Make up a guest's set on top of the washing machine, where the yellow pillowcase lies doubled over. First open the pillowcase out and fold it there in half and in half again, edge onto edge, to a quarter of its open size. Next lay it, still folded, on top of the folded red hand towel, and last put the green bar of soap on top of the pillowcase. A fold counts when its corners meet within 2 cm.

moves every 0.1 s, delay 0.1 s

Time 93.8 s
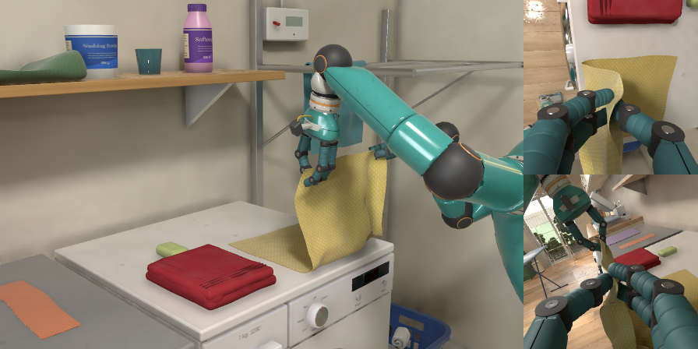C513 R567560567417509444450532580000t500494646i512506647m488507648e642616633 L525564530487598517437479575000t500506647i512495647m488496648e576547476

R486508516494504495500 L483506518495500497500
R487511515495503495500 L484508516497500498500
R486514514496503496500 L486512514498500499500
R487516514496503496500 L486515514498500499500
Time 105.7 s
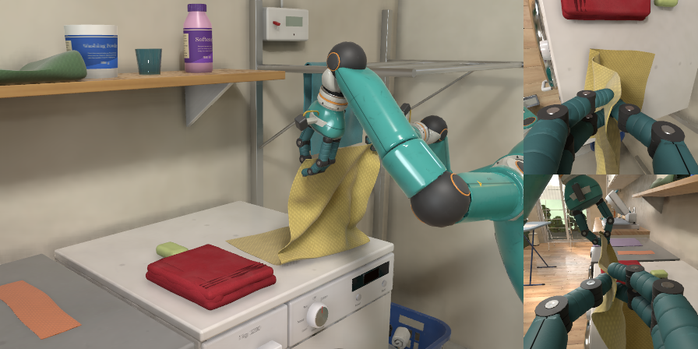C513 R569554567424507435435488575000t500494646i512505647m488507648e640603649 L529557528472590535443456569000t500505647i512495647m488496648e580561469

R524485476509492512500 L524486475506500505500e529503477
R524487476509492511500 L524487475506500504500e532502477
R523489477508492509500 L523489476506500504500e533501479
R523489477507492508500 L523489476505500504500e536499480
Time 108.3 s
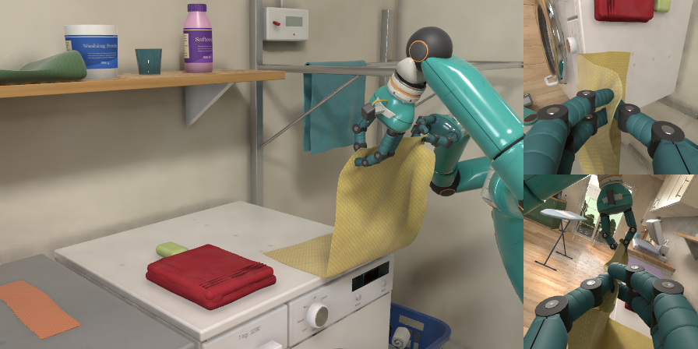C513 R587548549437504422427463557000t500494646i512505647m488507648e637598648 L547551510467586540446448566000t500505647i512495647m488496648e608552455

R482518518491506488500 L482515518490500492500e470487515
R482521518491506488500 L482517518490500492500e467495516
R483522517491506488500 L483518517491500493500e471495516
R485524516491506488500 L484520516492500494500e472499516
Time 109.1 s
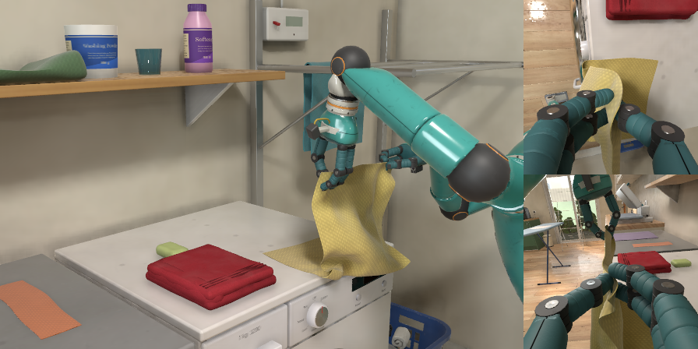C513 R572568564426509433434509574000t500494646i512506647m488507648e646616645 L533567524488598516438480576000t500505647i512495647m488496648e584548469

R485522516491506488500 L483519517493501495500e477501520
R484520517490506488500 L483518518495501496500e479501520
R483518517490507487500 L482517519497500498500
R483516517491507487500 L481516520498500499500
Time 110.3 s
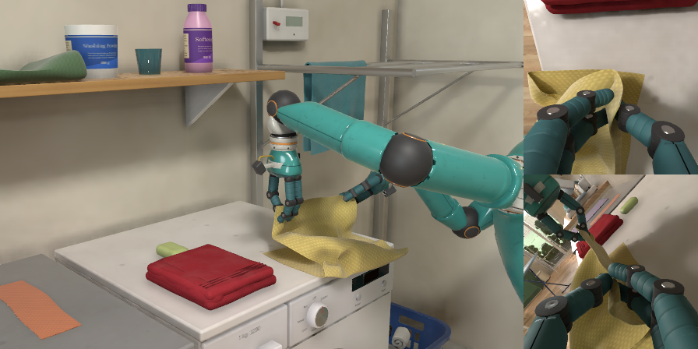C513 R553592583420529448476564573000t500494646i512506647m488506647e651625637 L513591545499600502438498578000t500505647i512495647m488496648e564547492

R493520508495505491500 L492523509499500500500
R494520506495505491500 L493524508
R496520506495505491500 L494523507
R498512504497503494500 L497515504
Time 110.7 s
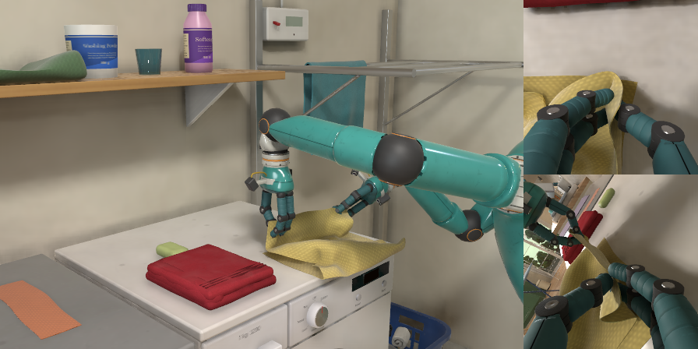C513 R550601586420536451490572569000t500494646i512506647m488506647e652627635 L509601549500600501438499578000t500505647i512495647m488496648e562548495

R499504501
hold
hold
hold
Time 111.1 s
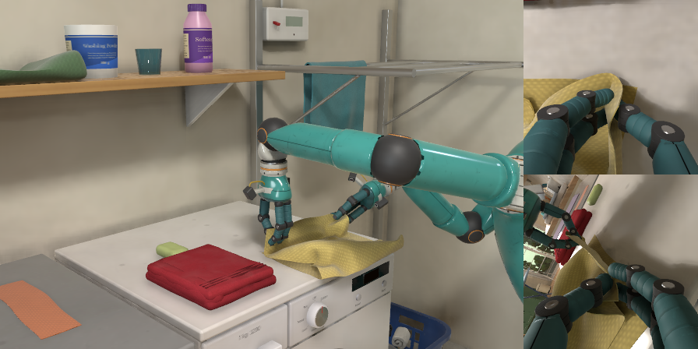C513 R550604587421538452494573568000t500494646i512506647m488506647e652627634 L509604549500600501438499578000t500505647i512495647m488496648e562548495

hold
R499499502500500501500 L498500501
R490499511502500503500 L489499510502500501500
R479500521505500506500 L480499520504499503500
R475500525506500507500 L475499524505499504500
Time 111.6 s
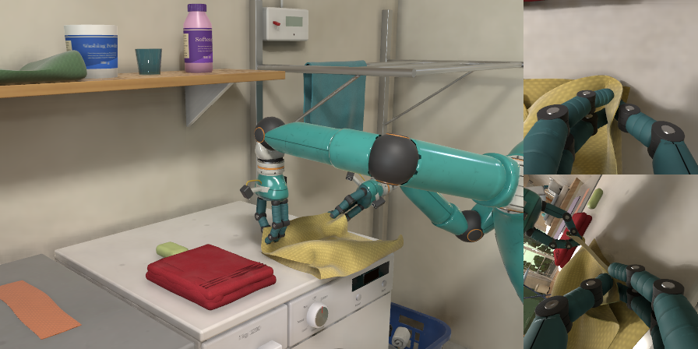C513 R545603591419536453490570570000t500494646i512506647m488506647e651625636 L505603554498600504437496578000t500505647i512495647m488496648e560548499

R475500525506500508500 L475499523505499504500e493497523
R476499524506500508500 L477499522505499505500e494495522
R477500524505500508500 L478498521505498505500
R478500523505500506500 L479500520505498505500
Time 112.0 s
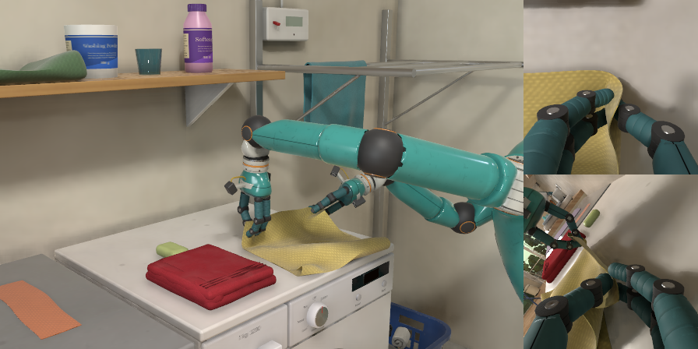C513 R534603602416530455482563576000t500494646i512506647m488506647e648621641 L494603563492599511436486576000t500505647i512495647m488496648e557547509

R479500522504501505500 L480501519506498505500
R479500521504503503500 L481500518506498505500
R480501521503504502500e492484506 L481500517505498505500
R480500520502504501500e492483505 L482501517505498505500
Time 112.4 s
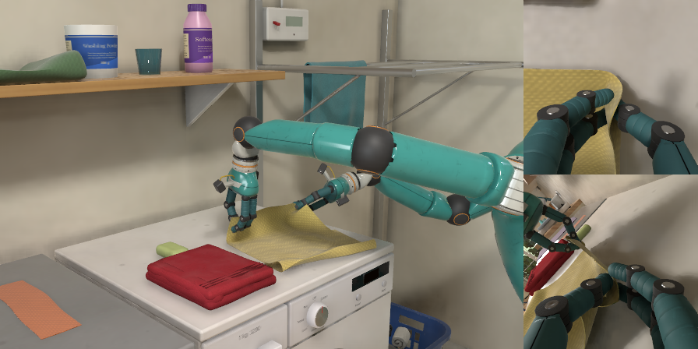C513 R525603611413528459481557580000t500494646i512506647m488506647e644614644 L485603572484597518436476573000t500505647i512495647m488496648e555548517

R480501521502504501500 L483501517506498505500
R481501519502504501500 L483501516506498506500
R482500519502504501500 L484500516505498506500
R482500519503504501500 L484501514505498505500
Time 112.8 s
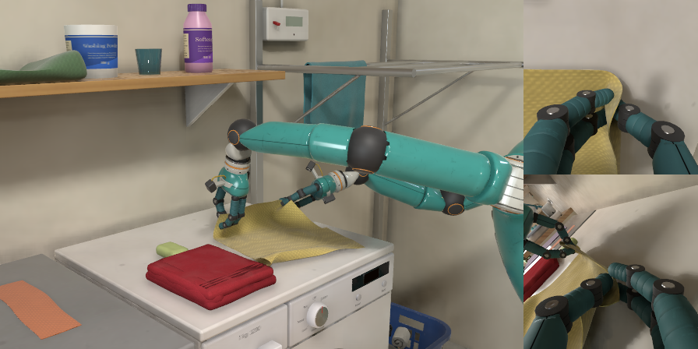C513 R516603619411528465485555582000t500494646i512506647m488506647e640607644 L478603579476594525436465568000t500505647i512495647m488496648e554549522

R482501518503504501500 L485502514506498505500
R483501517502504501500 L486502513506497505500
R485501516502503501500 L488502512505498505500
R491501511 L492501507503499503500e501499505
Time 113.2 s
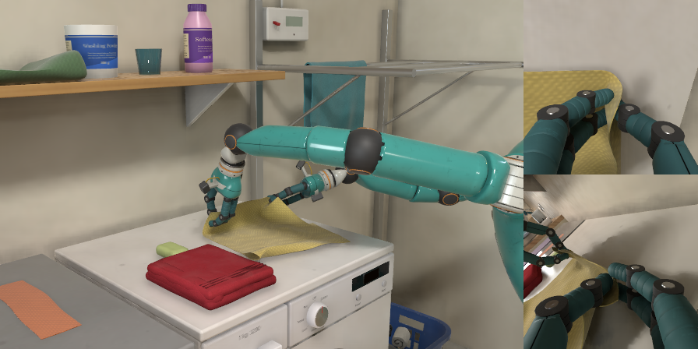C513 R509604627409528470488552585000t500494646i512506647m488506647e636599643 L472604585469590532437456563000t500505647i512495647m488496648e553550526

R497500504501501500500
hold
hold
R500501501
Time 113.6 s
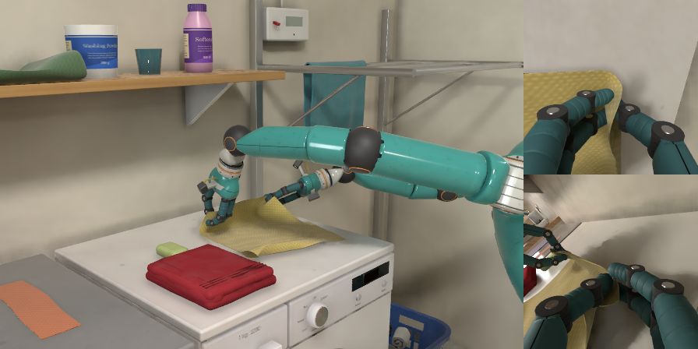C513 R508604628408528471489551585000t500494646i512506647m488506647e635598642 L471604585468589533437454563000t500505647i512495647m488496648e553550527

L500501500
hold
hold
R496492503504500503500 L505493497499499499500
R492484507509499506500 L510486494498498498500
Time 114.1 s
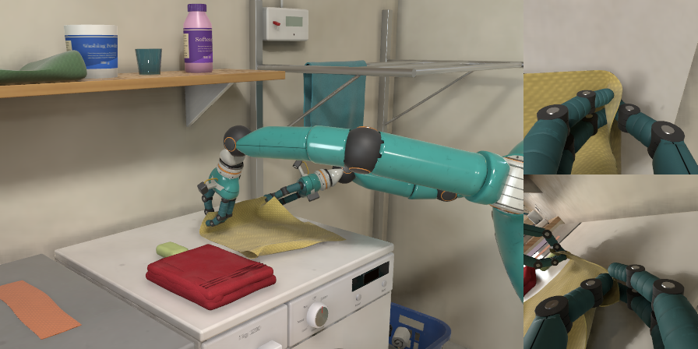C513 R507604628408528472489550586000t500494646i512506647m488506647e635597642 L471604585468589532437455563000t500505647i512495647m488496648e554549526

R493480506511499508500 L512483493497497498500
R495480505511499508500 L512484493497497497500
R496480503511499508500 L511483494497498497500
R497480502510499507500 L511483493497498497500
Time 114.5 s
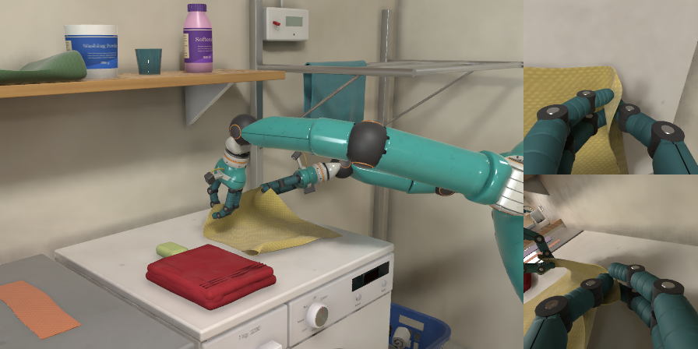C513 R504595630406521474482534592000t500494646i512506647m488506647e633592642 L476597582470591528433459562000t500505647i512495647m488496648e555545522

R500479499508498506500 L511483491498498497500
R502477497506497506500 L510482490
R505478495505497505500 L510481491499500498500
R507477494504497504500 L511481491
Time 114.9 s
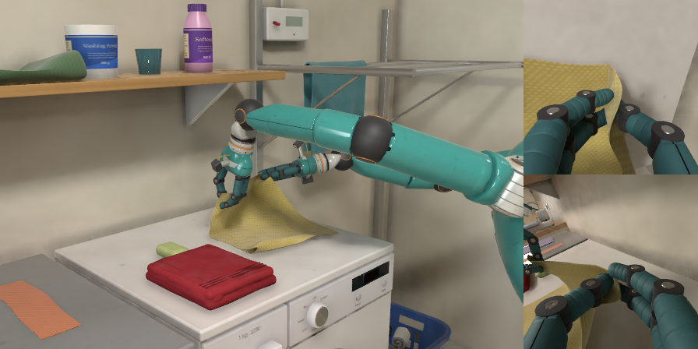C513 R505585629405515472476522595000t500494646i512506647m488506647e633591644 L481589579473593525430463561000t500505647i512495647m488496648e557542518

R509477492504497504500 L511481491499500499500
R510478490504497505500e504503509 L509481491499500499500
R507486493 L505488494499500499500
R503495498
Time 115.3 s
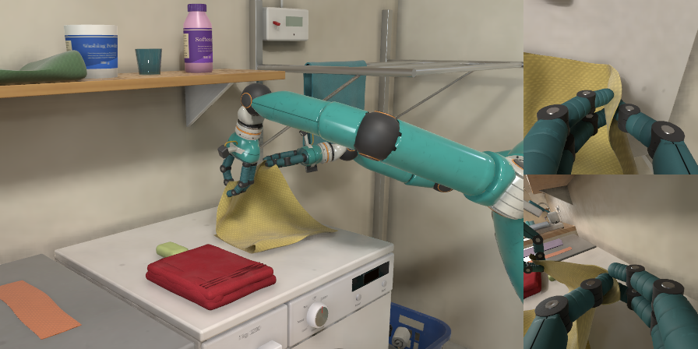C513 R508576625405511469471514595000t500494646i512506647m488506647e635592647 L485580575474594524430465562000t500505647i512495647m488496648e558540515

hold
hold
hold
hold
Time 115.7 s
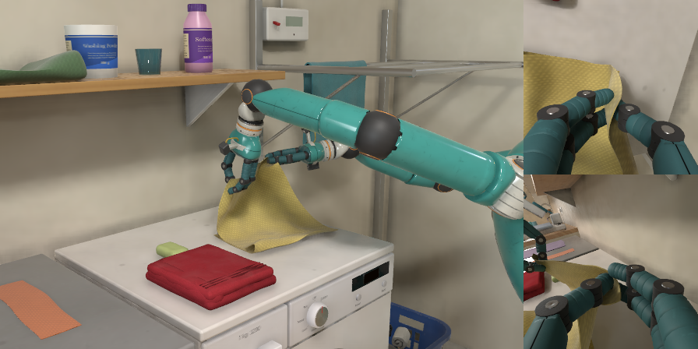C513 R509575625405511469471515595000t500494646i512506647m488506647e635592647 L485580575474594523430465562000t500505647i512495647m488497648e558540515

hold
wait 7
R511490489502497501500 L506487492499501498500
R523481477504495503500 L512475484497503497500
R529477472505495503500 L516470480497503497500
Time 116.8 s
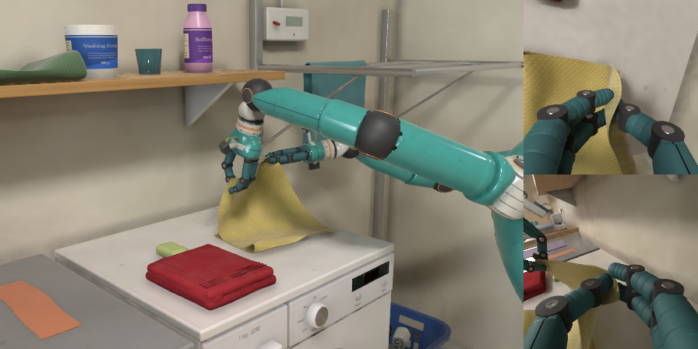C513 R512572622406510467468512594000t500494646i512506647m488506647e636595649 L487577573476594523430467563000t500505647i512495647m488496648e559539514

R529479472505495503500 L516473479497503497500
R528481471505494503500 L516477478497503496500
R529484470505494503500 L517480477496503496500
R530486469505494503500e505508504 L518483476496503497500
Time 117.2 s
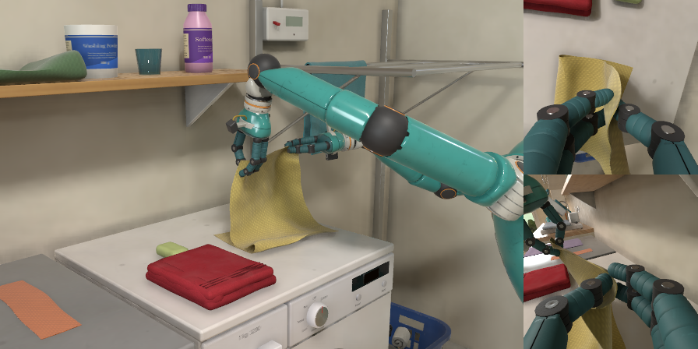C513 R524564610409509460461504592000t500494646i512505647m488506647e639599650 L494565563482596519432473568000t500505647i512495647m488496648e561537509

R531489468505494504500e505507504 L519486475497503497500
R531492468507493505500 L520490473499503498500
R532493466509492507500 L521493471500503500500
R532495464510492507500 L523495469501502501500
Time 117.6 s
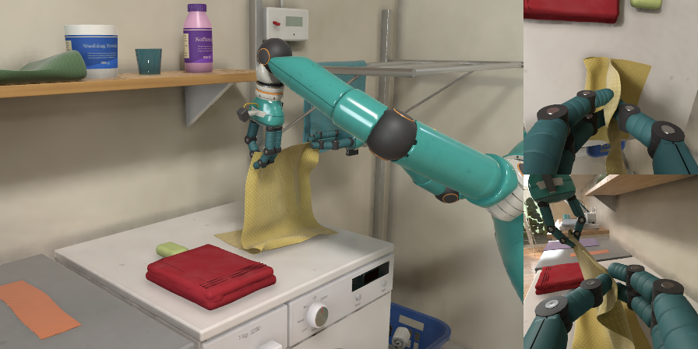C513 R538559596412506453452492588000t500494646i512505647m488506648e641603651 L503560552485597517434477572000t500505647i512495647m488496648e563541499

R531495462510492508500 L523496469502502501500
R526496468509494507500 L520497474502502501500
R519498477507495505500 L515498480501502500500
R516498480506495504500 L513499484500502500500
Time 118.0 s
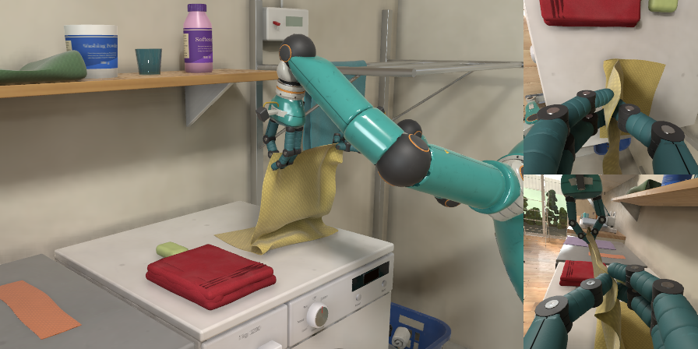C513 R551557581416504445446475580000t500494646i512505647m488507648e641604650 L512558540483596520437473573000t500505647i512495647m488496648e565550489

R516498480506495504500e499498501 L513499483501501500500
R522499473508495506500e499498501 L517500476502501501500
R526501468510494508500e499499499 L522501471503501502500
R528504466511493509500e499500498 L524504470504501503500e526511466
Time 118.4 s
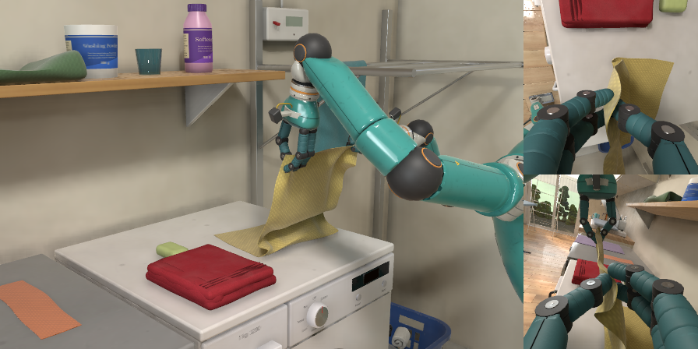C513 R559557571420504440443462573000t500494646i512505647m488507648e640604650 L519558532482596523439471574000t500505647i512495647m488496648e571554479

R528506466511493510500e499501497 L524508470504500504500e531512464
R527508468511493510500e499501497 L523511471504500504500e535511465
R525510470510493509500e499500498 L521513474505500503500e538510468
R522511474510494509500 L519514476505500503500e540507471
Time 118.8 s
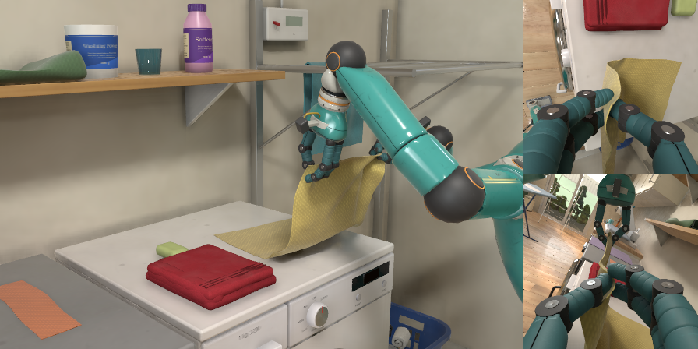C513 R571560556426503433444442559000t500494646i512505647m488507648e640604648 L530561519476593528441463572000t500505647i512495647m488496648e587559464

R519511478509494508500 L517513479504501503500e540505475
R518512480508494507500 L516514481504501502500e537504480
R516513482506495506500 L514516483503500502500e533507484
R514513483505495506500 L512517485503500502500e529512487
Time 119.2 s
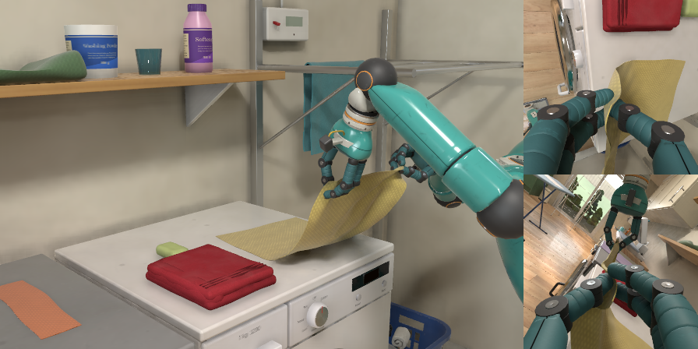C513 R580565547432503427447429547000t500494646i512505647m488507648e640605647 L537567510473590534443457570000t500505647i512495647m488496648e603561455

R513515485506495506500 L511518486504500502500
R511516488506496506500 L509520489504500502500
R509514491505496506500 L507519491503500501500
R505509495 L504511495
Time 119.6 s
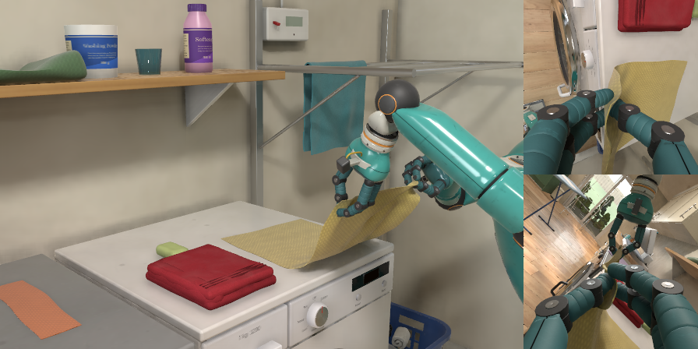C513 R585571540436503423451421537000t500494646i512505647m488507648e641606647 L542575505469588537444452568000t500505647i512495647m488496648e613569452

R502503499 L501505499
L499502501
hold
hold
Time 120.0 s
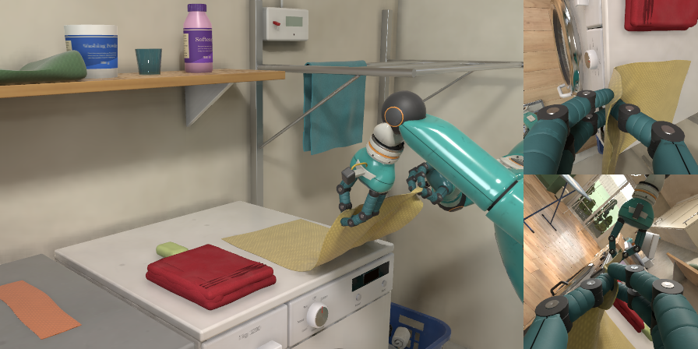C513 R586573539437503422452420535000t500494646i512505647m488507648e641607647 L543577504469587538445451567000t500505647i512495647m488496648e613570451

hold
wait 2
R496500508499502498500 L493494508496500497500
R492500516497505496500 L486488517492501494500
R490500520495506495500 L483488522490501492500
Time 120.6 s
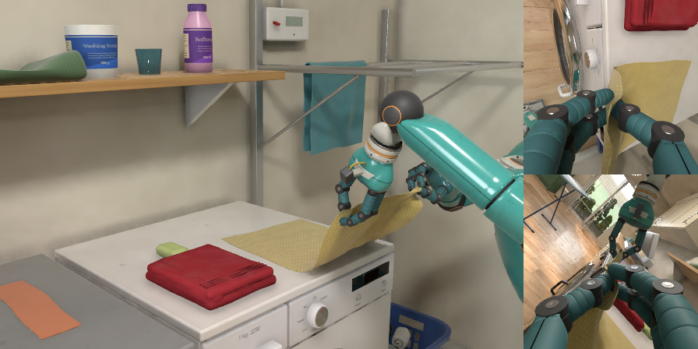C513 R585573541435504424451421537000t500494646i512505647m488507648e642608648 L541575506472590535443456569000t500505647i512495647m488496648e607564453

R489500519495507495500 L483489521490501492500
R489500517495506495500 L484491520491501494500
R489499515495506495500 L484492519491501495500
R488497515494506495500 L485493518492501494500
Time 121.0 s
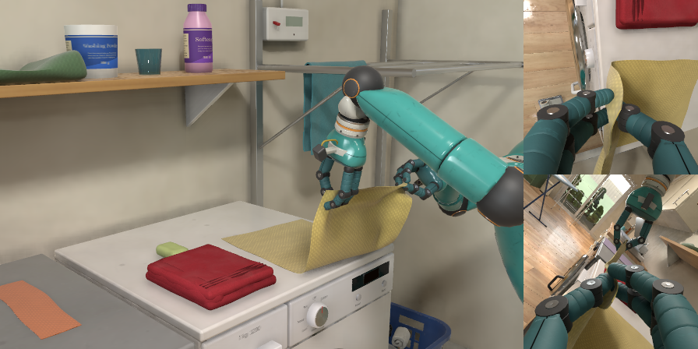C513 R579573549429504430450428547000t500494646i512505647m488507648e644612648 L534571515483596522441472576000t500505647i512495647m488496648e592552462

R488495515494505495500e501503500 L485494518493501494500
R489494514494505494500e500501500 L485496517493500495500
R489494513494505495500e500501498 L486496515493500495500
R493496508496503497500 L492498509
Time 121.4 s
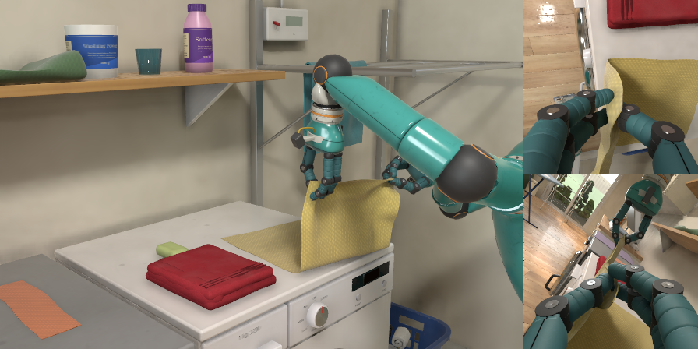C513 R574570555424504435448436557000t500494646i512505647m488507648e644613647 L528569522492599512440486578000t500505647i512495647m488496648e580547472

L497500504
hold
L500500499
L500500499499500500500
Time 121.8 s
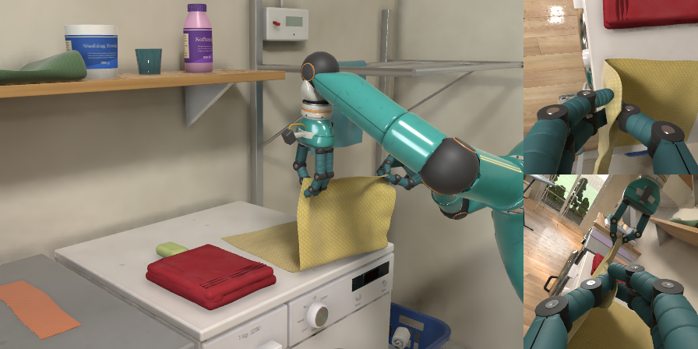C513 R573570557423504437448439560000t500494646i512505647m488507648e644613647 L527569524494599510440489579000t500505647i512495647m488496648e579547474

hold
hold
hold
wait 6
R497495505499501499500 L497496504502500501500
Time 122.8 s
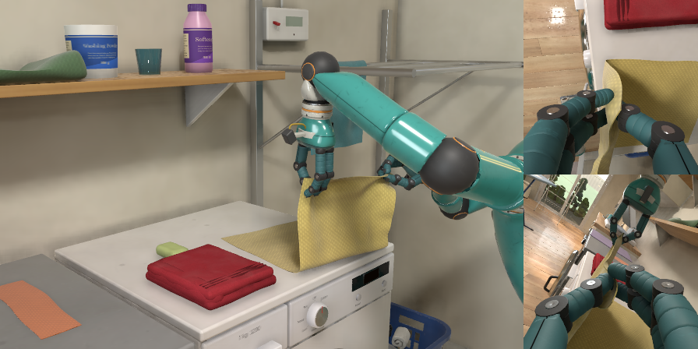C513 R573570557423504437448439560000t500494646i512505647m488507648e644613647 L527569524494599509440489579000t500505647i512495647m488496648e579547474

R494490510 L494491507503500502500
R493489512499501499500 L492490509503500502500
R492489512499501499500 L493490509502500502500
R492489512498501499500 L493490509502500502500
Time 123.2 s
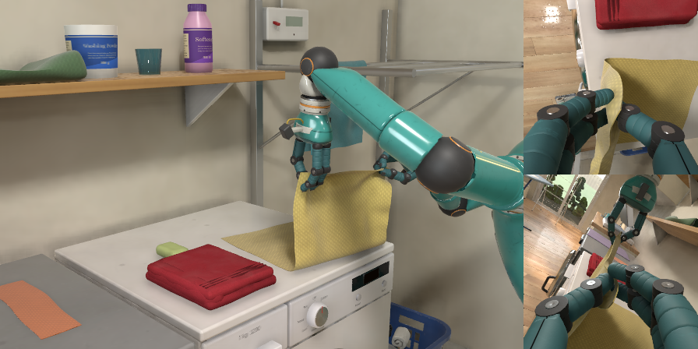C513 R570566560422504438448440561000t500494646i512505647m488507648e643609649 L524565527491599512440485579000t500505647i512495647m488496648e576546476

R492488512498501499500 L493490509503500502500
R492488512499501499500 L493490509503500502500
R493490511499501499500 L493491508503500502500
R496494507 L496495504
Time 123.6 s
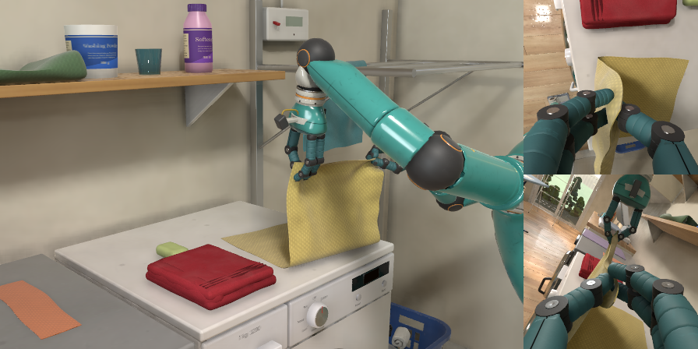C513 R566561565421504439448442563000t500494646i512505647m488507648e642606651 L521561531488598516441480578000t500505647i512495647m488496648e573546480

L499498501
hold
hold
hold
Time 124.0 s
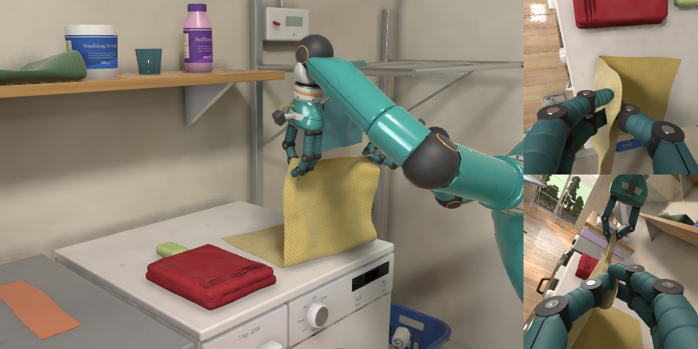C513 R565560566421504439448443564000t500494646i512505647m488507648e642605651 L520560531488598517441479578000t500505647i512495647m488496648e573546480

hold
hold
hold
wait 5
R494500508497501498500 L493502508
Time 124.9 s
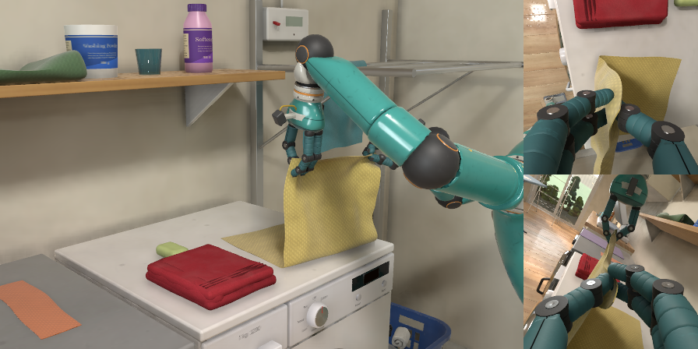C513 R565560566421504439448443564000t500494646i512505647m488507648e642605651 L520560531488598517441479578000t500505647i512495647m488496648e573546480

R488500514495502496500 L486504516499500499500
R486501517494502495500 L483506520498500499500
R487501517494502495500e502498505 L484507519498500499500
R487502517495502495500 L486508517
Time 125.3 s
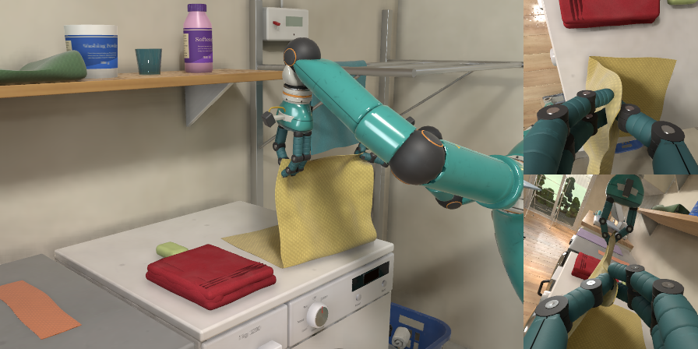C513 R560561572419505441447452570000t500494646i512505647m488507648e642606652 L514562539490598515441481578000t500505647i512495647m488496648e567545487

R488502516495502495500 L486509515498500499500
R488505516495502495500 L487510514497500499500
R488508515495502495500 L488511515498500499500
R489512515495502496500 L488513514498500499500
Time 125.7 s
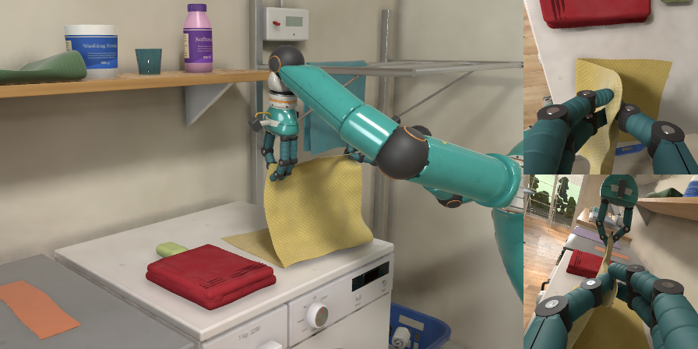C513 R554563579418507443445462574000t500494646i512506647m488507648e643606653 L509566545491599513440485579000t500505647i512495647m488496648e563545495

R490515514495502496500 L488515513497500498500
R490518514495502496500 L489516513497499498500
R490520514495502495500 L490517512498499498500e496497514
R490523513495501495500 L491519511498500499500
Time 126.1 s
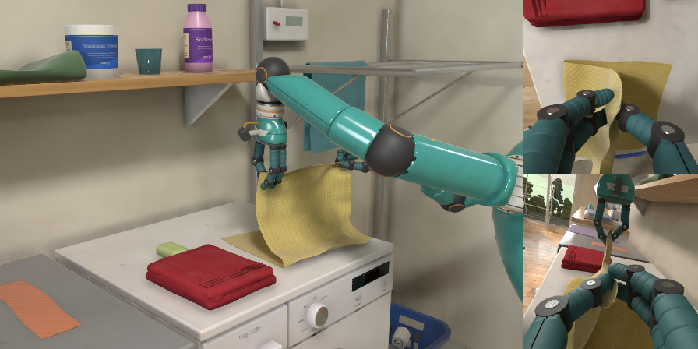C513 R550571584417508445445471578000t500494646i512506647m488507648e646610653 L504573551495600508440490579000t500505647i512495647m488496648e560545501

R491523512495501496500 L491519510498500499500
R495515508 L495513506498500499500
hold
hold
